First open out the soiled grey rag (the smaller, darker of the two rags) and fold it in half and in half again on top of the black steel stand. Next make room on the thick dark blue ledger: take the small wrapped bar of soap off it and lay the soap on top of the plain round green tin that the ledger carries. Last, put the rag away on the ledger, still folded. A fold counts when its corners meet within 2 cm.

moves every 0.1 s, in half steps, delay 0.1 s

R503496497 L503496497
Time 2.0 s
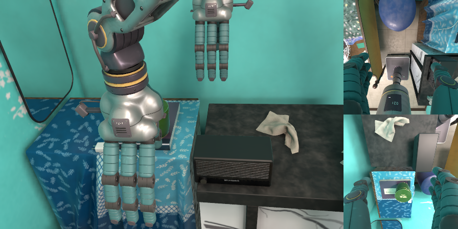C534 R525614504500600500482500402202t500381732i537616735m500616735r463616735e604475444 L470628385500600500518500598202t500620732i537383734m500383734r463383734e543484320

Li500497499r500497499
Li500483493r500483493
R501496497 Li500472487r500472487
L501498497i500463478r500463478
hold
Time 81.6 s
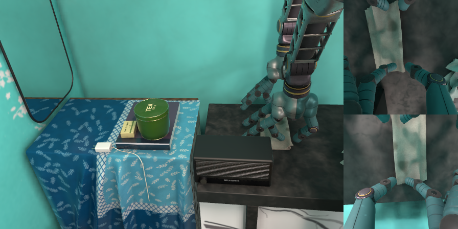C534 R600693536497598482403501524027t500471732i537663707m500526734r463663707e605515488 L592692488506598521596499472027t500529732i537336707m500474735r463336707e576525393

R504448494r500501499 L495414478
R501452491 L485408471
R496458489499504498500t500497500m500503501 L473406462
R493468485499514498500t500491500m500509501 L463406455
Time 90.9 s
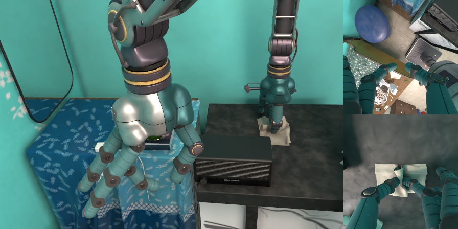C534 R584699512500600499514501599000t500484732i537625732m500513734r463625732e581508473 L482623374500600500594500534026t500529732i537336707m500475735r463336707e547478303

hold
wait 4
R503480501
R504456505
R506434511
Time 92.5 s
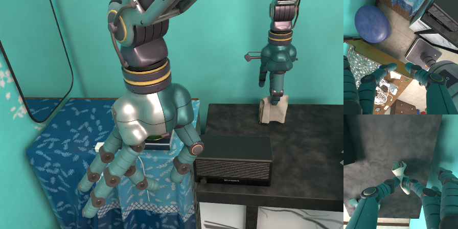C534 R585672525499600500514501599000t500484732i537625732m500513734r463624732e585494461 L482623375500600500594500534026t500529732i537336707m500475735r463336707e547478303

hold
hold
hold
hold
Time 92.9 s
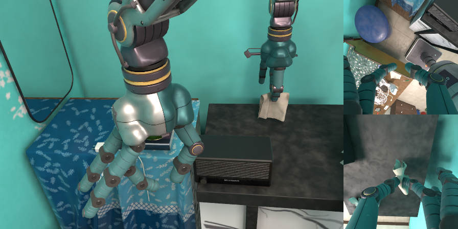C534 R586670527500600499514501599000t500484732i537625732m500513734r463624732e585493460 L482623374500600500594500534026t500529732i537336707m500475735r463336707e547478303

hold
hold
hold
hold
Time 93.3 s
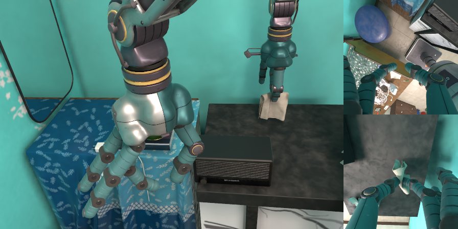C534 R586670527500600500514500599000t500484732i537625732m500513734r463624732e585493460 L482623374500600500594500534026t500529732i537336707m500475735r463336707e547478303

hold
hold
hold
hold
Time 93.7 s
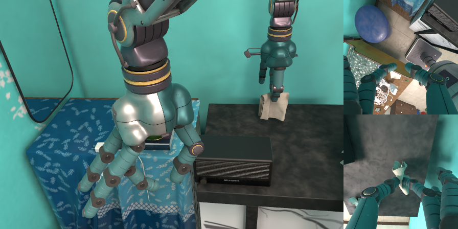C534 R586670527500600500514500599000t500484732i537625732m500513734r463624732e585493460 L482623374500600500594500534026t500529732i537336707m500475735r463336707e547478303

hold
hold
hold
hold
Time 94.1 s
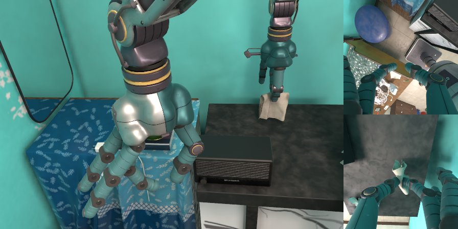C534 R586670527500600500514500599000t500484732i537625732m500513734r463624732e585493460 L482623374500600500594500534026t500529732i537336707m500475735r463336707e547478303

hold
hold
hold
hold
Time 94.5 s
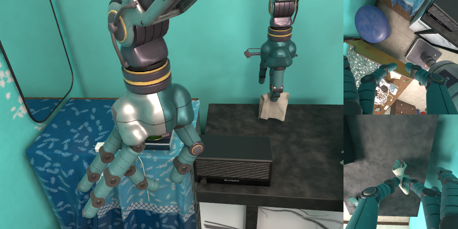C534 R586670527500600500514500599000t500484732i537625732m500513734r463624732e585493460 L482623374500600500594500534026t500529732i537336707m500475735r463336707e547478303

hold
hold
hold
hold
hold
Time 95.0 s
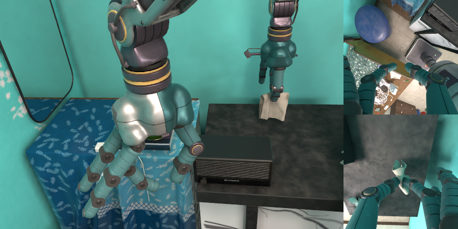C534 R586670527500600500514500599000t500484732i537625732m500513734r463624732e585493460 L482623374500600500594500534026t500529732i537336707m500475735r463336707e547478303

hold
hold
hold
hold
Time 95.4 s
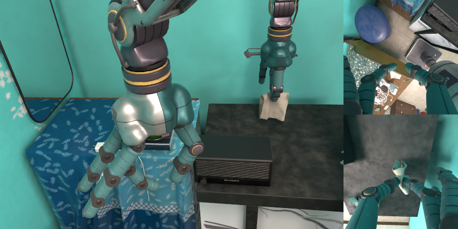C534 R586670527500600500514500599000t500484732i537625732m500513734r463624732e585493460 L482623374500600500594500534026t500529732i537336707m500475735r463336707e547478303

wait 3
R501498496
R500514487
R498530475
R498538461
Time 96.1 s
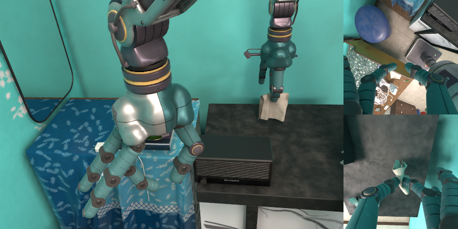C534 R586672525500600499514501599000t500484732i537625732m500513734r463624732e584495461 L482623374500600500594500534026t500529732i537336707m500475735r463336707e547478303

R497532451
R493526439
R494522437
R494522435
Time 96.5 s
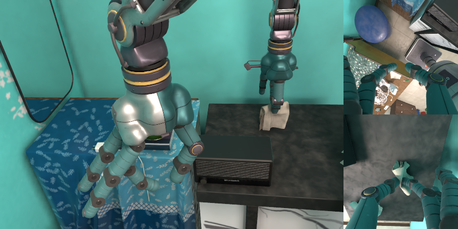C534 R584680515500600500514500599000t500484732i537625732m500513734r463624732e583495461 L482623374500600500594500534026t500529732i537336707m500475735r463336707e547478303

R494524437
R494526441
R496526447
R495526451
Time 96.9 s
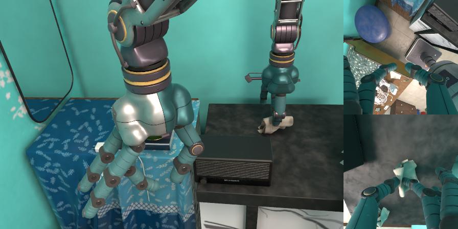C534 R583686503500600500514500599000t500484732i537625732m500513734r463624732e583496462 L482623374500600500594500534026t500529732i537336707m500475735r463336707e547478303

R495528453
R496530455
R496530455
R497526459
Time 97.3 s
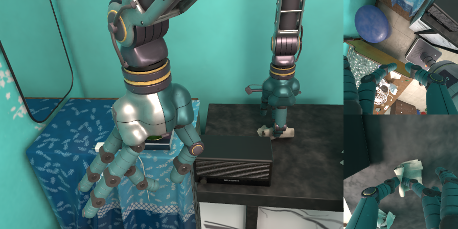C534 R581693494500600500514500599000t500484732i537625732m500513734r463624732e583499465 L482623374500600500594500534026t500529732i537336707m500475735r463336707e547478303

R499522463
R499510477
hold
hold
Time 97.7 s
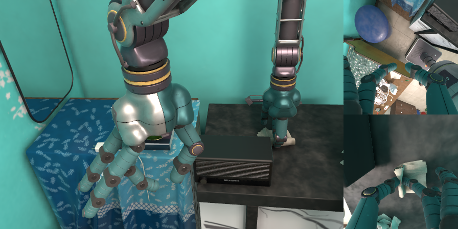C534 R580698488500600500514500599000t500484732i537625732m500513734r463624732e584501468 L482623374500600500594500534026t500529732i537336707m500475735r463336707e547478303

hold
R501498497498500501500
hold
hold
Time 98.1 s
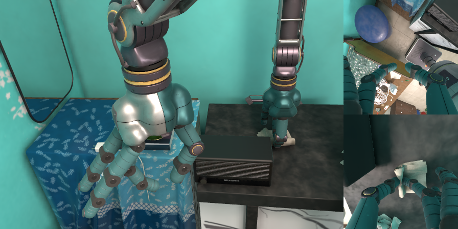C534 R580698488500600499514501599000t500484732i537625732m500513734r463624732e584501468 L482623374500600500594500534026t500529732i537336707m500475735r463336707e547478303

hold
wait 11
R501496497500494500500
R501496497500486500500
R501496497500478500500
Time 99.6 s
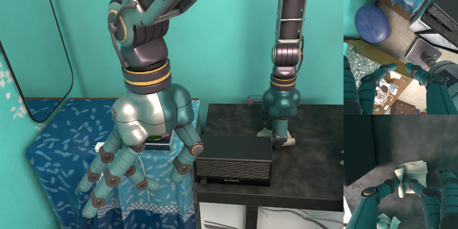C534 R580698488500600499509501600000t500484732i537625732m500513734r463624732e584501468 L482623374500600500594500534026t500529732i537336707m500475735r463336707e547478303

R501496497500472500500
R501494497500466500500
R503494497500466500500
R503494497500468500500
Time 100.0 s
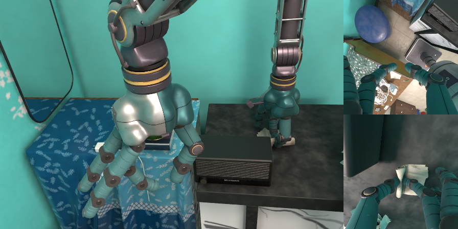C534 R580697488500600499489501599000t500484732i537625732m500513734r463624732e585501468 L482623374500600500594500534026t500529732i537336707m500475735r463336707e547478303

R501496497500472500500
R501496497502480499500
R501496497502488499500
R501496496500494500500
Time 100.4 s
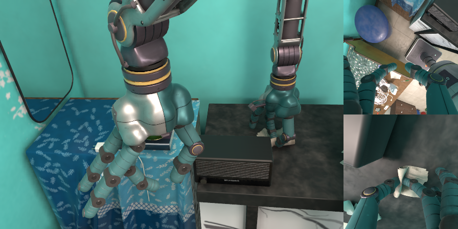C534 R580697488500600500471500596000t500484732i537625732m500513734r463624732e585501468 L482623374500600500594500534026t500529732i537336707m500475735r463336707e547478303

hold
hold
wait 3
R502498499
hold
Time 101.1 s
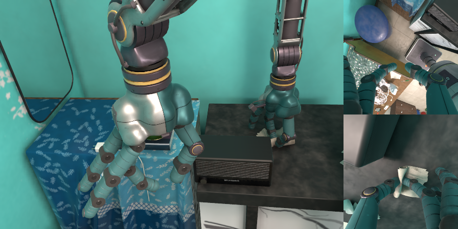C534 R580697488500600499470501595000t500484732i537625732m500513734r463624732e585501468 L482623374500600500594500534026t500529732i537336707m500475735r463336707e547478303

hold
hold
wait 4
R501496497500498500500
hold
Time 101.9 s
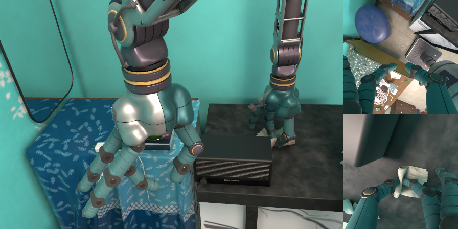C534 R580697488501600499469501595000t500484732i537625732m500513734r463624732e585501468 L482623374500600500594500534026t500529732i537336707m500475735r463336707e547478303

hold
hold
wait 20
R503496495504504501500
R503496495507510502500
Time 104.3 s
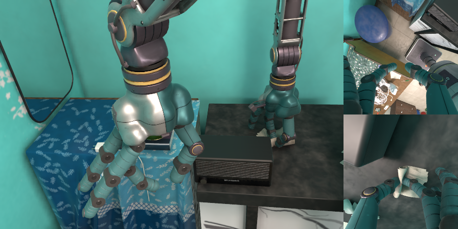C534 R580697488501600500470500595000t500484732i537625732m500513734r463624732e585501468 L482623374500600500594500534026t500529732i537336707m500475735r463336707e547478303

R502496493511516501500
R500496494515522501500
R501496491517524501500
R502496493520526502500e502504506
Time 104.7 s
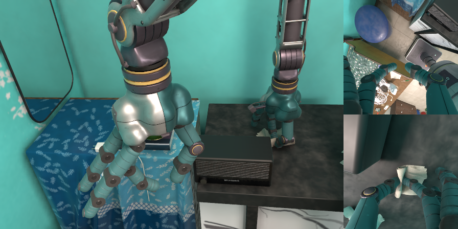C534 R580697487500600510484490598000t500484732i537625732m500513734r463624732e586500468 L482623374500600500594500534026t500529732i537336707m500475735r463336707e547478303

R502496493519526500500e501508508
R501498491517526501500
R501498491517524501500e485516507
R501496491518524503500e478518505
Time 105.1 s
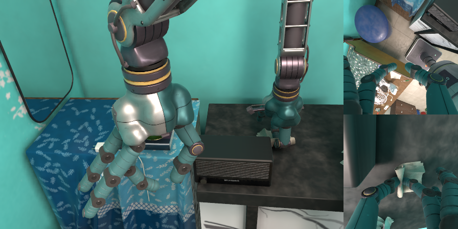C534 R580697487503598521502478598000t500484732i537625732m500513734r463624732e586501469 L482623374500600500594500534026t500529732i537336707m500475735r463336707e547478303

R501496491517522501500e473518502
R500496494515520501500e473518502
R501498496511514501500
R499498496506508500500m500477489
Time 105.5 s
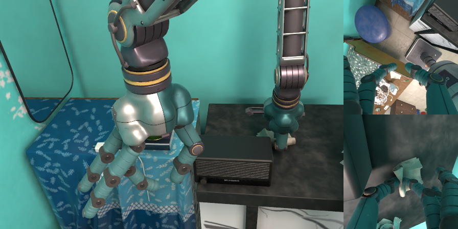C534 R580697486506594532517467593000t500484732i537625732m500513734r463624732e582504470 L482623374500600500594500534026t500529732i537336707m500475735r463336707e547478303

R502498493t500509496i500510495m500485493r500510495
R501496489t500497499i500522488m500500498r500525486
R500492487t500489500i500528483m500511500r500530482
R499492484t500488501i500525484m500513501r500525483
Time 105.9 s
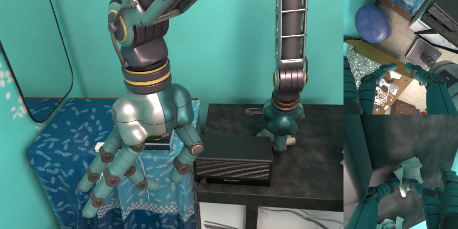C534 R580696485507594534519466592005t500481731i537644722m500514733r463646721e580505469 L482623374500600500594500534026t500529732i537336707m500475735r463336707e547478303

R500492479t500490501i500520485m500512502r500518486
R498492475t500496500i500512490m500505500
R498490473m500501500
R497488472
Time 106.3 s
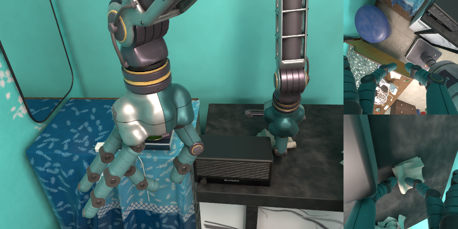C534 R579695481507594534519466592024t500473732i537663707m500525734r463663707e578504468 L482623374500600500594500534026t500529732i537336707m500475735r463336707e547478303

R497472478
R499454490
R502442506498500501500
R508446518496500499500t500502500m500497500
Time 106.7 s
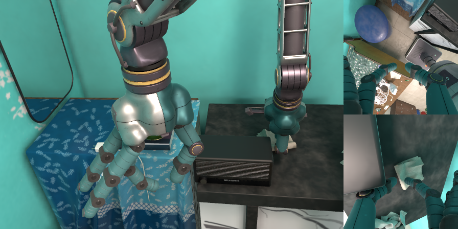C534 R578688479507594534519466592024t500473732i537664706m500525735r463664707e583496462 L482623374500600500594500534026t500529732i537336707m500475735r463336707e547478303

R512466544492500502500t500504500m500495500
R512488572489500504500m500495500
R510502591486498502500t500504500m500495500
R501504590486498502500t500504500m500496500e481508500
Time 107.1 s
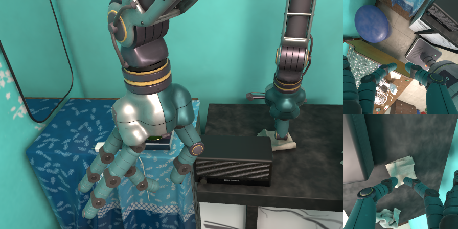C534 R581684491505597526519474595015t500476732i537664706m500520735r463664707e590490460 L482623374500600500594500534026t500529732i537336707m500475735r463336707e547478303

R497500568490500501500t500504500e460512492
R494496548496500501500t500503499i500498502m500494498r500498502e446514484
R495496537500500500500t500501500i500499500m500499500r500500499e426520471
R498496539500498500500t500502499i500499501m500496498r500499501e414528469
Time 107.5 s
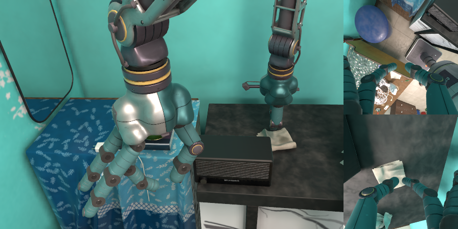C534 R580686504503598518519481596007t500480731i537663708m500515734r463663708e579493456 L482623374500600500594500534026t500529732i537336707m500475735r463336707e547478303

R496498552496498501500t500506498i500492507m500491497r500492506e408540475
R494500573494498500500t500499500i500501499m500499500r500501499e413554490
R498502578491500499500t500502500i500497502m500497500r500498502e427560502
R500502565494500500500t500498502i500505496m500507503r500505496e454552513
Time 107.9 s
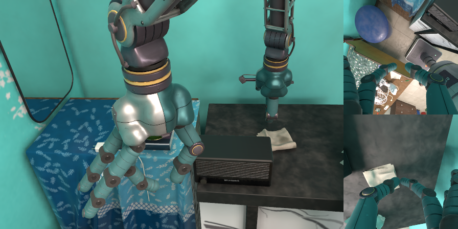C534 R579686515502599513517487598001t500482730i537660710m500511733r463660710e566500453 L482623374500600500594500534026t500529732i537336707m500475735r463336707e547478303

R500500540498500501500m500505502r500503498e477532514
Re494514508
R502494499
Rm500501500
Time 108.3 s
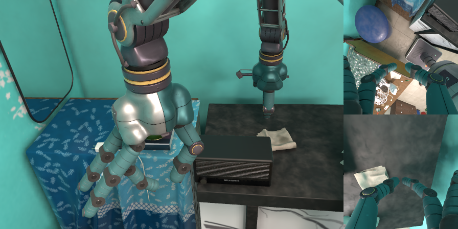C534 R578687522502600510518490598007t500481732i537663707m500516735r463665706e559507455 L482623374500600500594500534026t500529732i537336707m500475735r463336707e547478303

R501496497503500501500
Ri500501499
hold
R497504490
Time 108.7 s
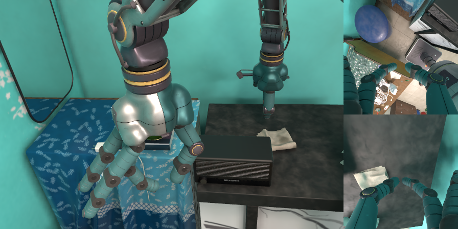C534 R578687523502599511518489598008t500480732i537663708m500517735r463664707e560506455 L482623374500600500594500534026t500529732i537336707m500475735r463336707e547478303

R487514479
R479526467i500502498
R476532464
R479530467
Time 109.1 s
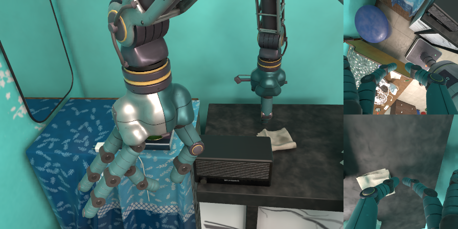C534 R574692517502599511518489598008t500480732i537662709m500517735r463664707e559508456 L482623374500600500594500534026t500529732i537336707m500475735r463336707e547478303

R487522479i500503497
R494518487
R497516490e493518511
R500510494
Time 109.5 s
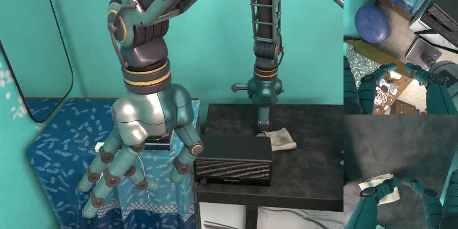C534 R572697515502599511518489598008t500481732i537662709m500517735r463664707e558510457 L482623374500600500594500534026t500529732i537336707m500475735r463336707e547478303

R501502496
Ri500504496
hold
hold
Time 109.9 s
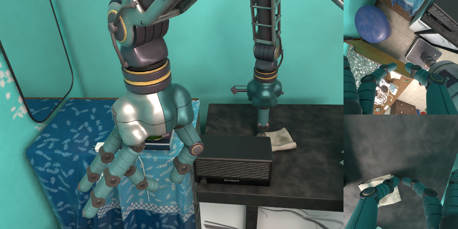C534 R572698514502599511518489598008t500481732i537661709m500517735r463664707e558511458 L482623374500600500594500534026t500529732i537336707m500475735r463336707e547478303

hold
R501498497
hold
R501500496
hold
R498498492
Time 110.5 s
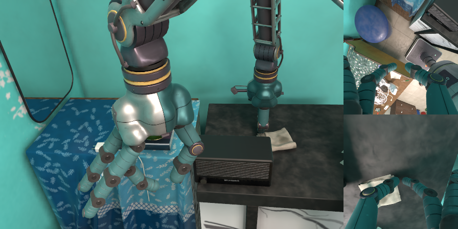C534 R572699514502599511518489598007t500481732i537661710m500517735r463664707e558511458 L482623374500600500594500534026t500529732i537336707m500475735r463336707e547478303

R495498491t500499500
R493500490
R494500489
R494498489t500498501
